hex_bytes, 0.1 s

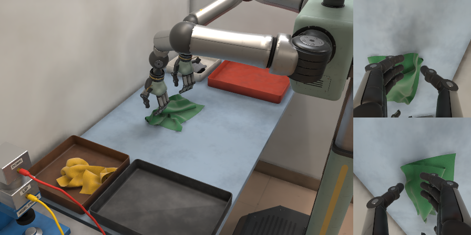R 18 843 1491, -12 99 8, 68 14 -72, 35, tips 0 -27 145, 23 25 147, 0 25 147, -23 25 147. L -99 842 1308, -13 99 7, -87 -15 47, 35, tips 0 27 145, 23 -25 146, 0 -26 146, -23 -25 146. Base. Camera 933, 0 56 83, 100 0 0

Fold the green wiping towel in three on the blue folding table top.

81183F7E27DA8168CAB8C8008008008008008008008008008008008007FA7BF7EA82E803801B60800800800800800800800800800800800800800800800
